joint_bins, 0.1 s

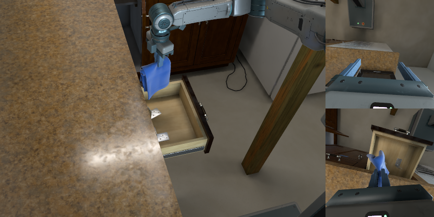R joints -3 71 92 70 -89 -17, 441 -638 285, -2 -1 -100, -32 95 0, 9. L joints -18 144 122 131 -48 25, 450 377 524, 0 0 -100, 0 100 0, 110. Torso joints 893. Camera 722 227 1143, -21 -59 -78, -96 27 6

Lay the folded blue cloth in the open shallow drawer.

125 129 117 134 129 128 11 128 128 128 128 128 128 255 128
